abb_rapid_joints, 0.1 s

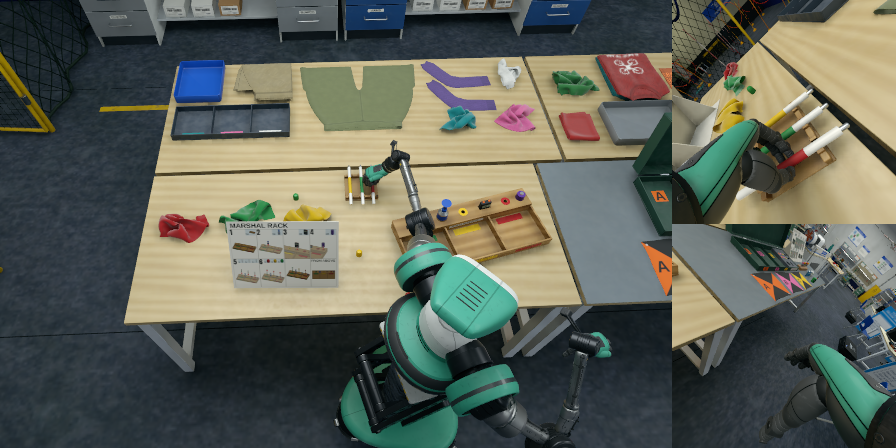R joints 50 37 -25 130 40 -114 45, 451 -168 256, 0 0 -100, 100 0 0, 96, tips 15 -12 123, 21 106 124, 4 106 125, -13 107 122, -28 104 102. L joints 43 45 79 46 -65 -87 79, 113 817 35, 0 0 -100, 96 -29 0, 9, tips 15 -34 124, 24 -58 126, 6 -58 125, -10 -40 65, -22 -39 59. Torso joints 258. Base. Camera -443 -362 1725, 17 51 -84, 95 -31 0
T_ROB_R: MoveAbsJ [49.9,36.8,-24.6,130.3,40.1,-113.9,44.6], vmax, fine, tool0;
T_ROB_R: g_MoveTo 96.0;
T_ROB_R: Set_thumb [14.9,-12.0,123.1];
T_ROB_R: Set_index [21.1,105.6,124.2];
T_ROB_R: Set_middle [3.9,106.2,125.3];
T_ROB_R: Set_ring [-12.5,106.7,121.6];
T_ROB_R: Set_little [-28.1,104.4,102.2];
T_ROB_L: MoveAbsJ [42.9,44.6,78.9,45.6,-65.0,-87.4,78.9], vmax, fine, tool0;
T_ROB_L: g_MoveTo 8.9;
T_ROB_L: Set_thumb [15.2,-34.1,124.5];
T_ROB_L: Set_index [24.2,-57.8,125.8];
T_ROB_L: Set_middle [6.0,-58.3,125.2];
T_ROB_L: Set_ring [-9.9,-40.1,65.0];
T_ROB_L: Set_little [-21.5,-39.2,58.5];
Set_torso [258.3];
Set_base [0.0,0.0,0.0];

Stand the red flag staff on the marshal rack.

T_ROB_L: g_MoveTo 0.0;
T_ROB_L: Set_thumb [18.2,-63.3,111.6];
T_ROB_L: Set_index [21.0,-42.2,119.2];
T_ROB_L: Set_middle [5.5,-46.6,118.7];
T_ROB_L: Set_ring [-9.9,-40.1,62.0];
T_ROB_L: Set_little [-20.4,-39.2,56.4];
